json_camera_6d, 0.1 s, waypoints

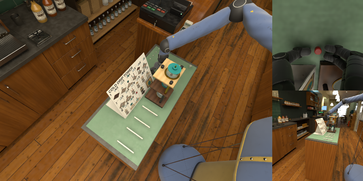R 197 -126 1278, -2 51 86, 83 49 -27, 36, tips 0 -30 159, 15 28 160, -15 29 161. Base. Camera 1910, 8 -47 -88
{"arm": {"position": [0.197, -0.126, 1.278], "rotation": [0.558, -0.708, 0.433, 0.830, 0.489, -0.269], "gripper": 0.036, "thumb": [0.000, -0.030, 0.159], "index": [0.015, 0.028, 0.160], "middle": [-0.015, 0.029, 0.161]}, "base": [0.000, 0.000, 0.000]}

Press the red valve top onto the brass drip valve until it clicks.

{"arm": {"position": [0.196, -0.125, 1.280], "rotation": [0.556, -0.709, 0.434, 0.831, 0.490, -0.265], "gripper": 0.036, "thumb": [0.000, -0.030, 0.159], "index": [0.015, 0.028, 0.160], "middle": [-0.015, 0.029, 0.161]}, "base": [0.000, 0.000, 0.001]}
